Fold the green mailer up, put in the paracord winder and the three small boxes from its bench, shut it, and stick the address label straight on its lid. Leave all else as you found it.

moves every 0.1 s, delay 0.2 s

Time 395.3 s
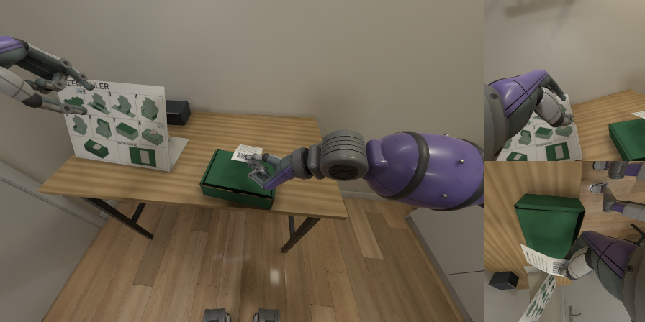C550 R505583320421512561489594467000t515541624i517550625m506545563r490543555e610548268 L426537319542582539499544410022t515479624i515428625m507456575r490460566e377511209 E500550

R500501500 L506504503500505503500
R500503500 L513507505500511505500
R500504501 L516508506500513506500
R499503501 L515508506500513506500
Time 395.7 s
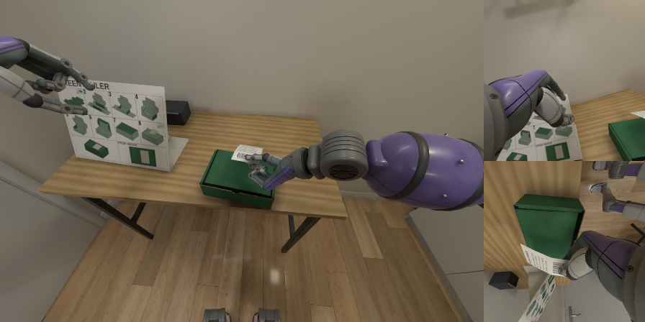C550 R505583320421512561489594467000t515541624i517550625m506545563r490543555e610548268 L427538320542582538496544410022t515479624i515428625m507456575r490460566e377512211 E500550

R500503500 L515508506500513506500
R500503500 L515509506499513506500
R500503501t505515494i503485493 L516509506499513507500
R500503501 L516509506500513507500
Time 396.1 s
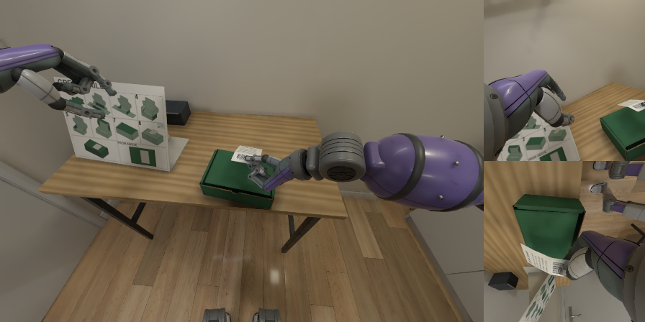C550 R505585320421512561489594467000t515541624i517550625m506545563r490543555e610549268 L434541322541586530476542413022t515479624i515428625m507456575r490460566e375519220 E500550

R500503500 L516509506500513506500
R500503500499499500500 L516508506500512506500
R500503500 L516508506500512506500
R500503500 L516508506500513506500
